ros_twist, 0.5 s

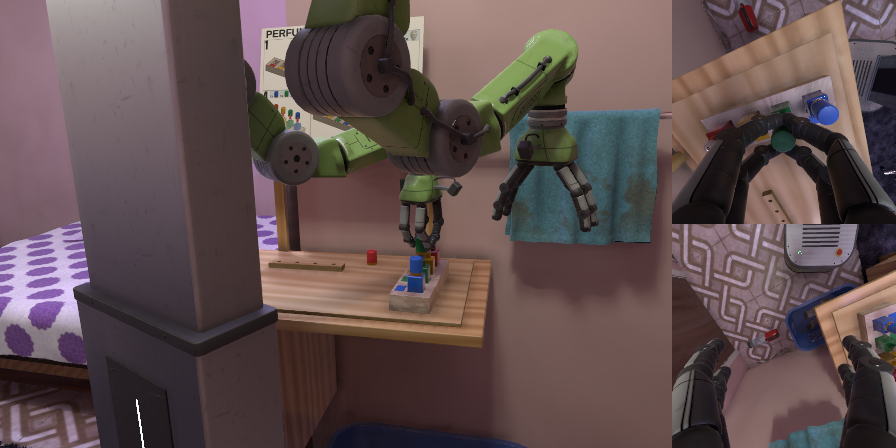R 459 -236 238, 2 0 -100, -1 100 0, 126, tips 18 -74 147, 18 74 147, -18 74 147, -18 -74 147. L 521 48 132, 0 0 -100, -100 -2 0, 0, tips 19 4 146, 18 -7 146, -18 -7 146, -18 5 146. Base. Camera -461 -593 472, 72 65 -24, 66 -75 -4

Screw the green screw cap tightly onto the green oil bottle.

right_twist: {linear: {x: 0.000, y: 0.000, z: 0.000}, angular: {x: 0.00, y: 0.00, z: 0.00}}
right_gripper: {position: 0.126}
right_thumb: {thumb_x: 0.000, thumb_y: 0.000, thumb_z: 0.000}
right_index: {index_x: 0.000, index_y: 0.000, index_z: 0.000}
right_middle: {middle_x: 0.000, middle_y: 0.000, middle_z: 0.000}
right_ring: {ring_x: 0.000, ring_y: 0.000, ring_z: 0.000}
left_twist: {linear: {x: 0.002, y: 0.001, z: -0.035}, angular: {x: 0.00, y: 0.00, z: 0.00}}
left_gripper: {position: 0.000}
left_thumb: {thumb_x: 0.000, thumb_y: 0.000, thumb_z: 0.000}
left_index: {index_x: 0.000, index_y: 0.000, index_z: 0.000}
left_middle: {middle_x: 0.000, middle_y: 0.000, middle_z: 0.000}
left_ring: {ring_x: 0.000, ring_y: 0.000, ring_z: 0.000}
cmd_vel: {linear: {x: 0.000, y: 0.000}, angular: {z: 0.000}}
